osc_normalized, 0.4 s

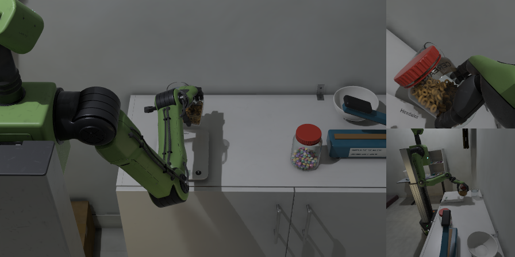R 548 -349 104, 19 -27 -94, 96 -14 24, 84, tips 16 -1 125, 21 101 126, 4 95 126, -13 96 122. Camera -877 -437 1401, 72 4 -69, 3 -100 -3

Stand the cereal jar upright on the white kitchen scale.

[-0.081, 0.024, 0.016, 0.229, -0.190, -0.134, -0.42, 0.000, 0.000, 0.000, 0.000, 0.000, 0.000, 0.000, 0.000, 0.000, 0.000, 0.000, 0.000]
